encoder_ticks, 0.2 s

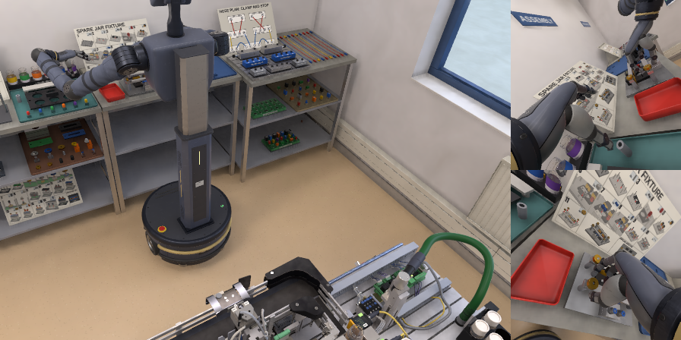R joints 77 -3 -97 96 -139 98 -72, 457 118 91, 0 -1 -100, 99 -15 0, 17, tips 8 25 124, 22 68 126, 7 45 66, -10 42 59, -22 41 53. L joints 38 39 -6 63 102 -91 -76, 581 329 143, 15 -48 -86, -25 83 -50, 96, tips 15 12 123, 21 -106 124, 4 -106 125, -13 -107 122, -28 -104 102. Torso joints 732. Base. Camera -1597 701 1247, 61 -45 -65, -53 -84 8
2925,2013,943,3144,472,3160,1230,17,8,25,124,22,68,126,7,45,66,-10,42,59,-22,41,53,2486,2496,1982,2763,3206,1008,1180,96,15,12,123,21,-106,124,4,-106,125,-13,-107,122,-28,-104,102,732,0,0,2048

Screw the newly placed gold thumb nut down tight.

2925,2015,943,3147,472,3161,1232,5,-2,34,124,32,60,126,7,45,67,-10,42,61,-21,41,54,2485,2496,1982,2763,3206,1008,1181,96,15,12,123,21,-106,124,4,-106,125,-13,-107,122,-28,-104,102,732,0,0,2048
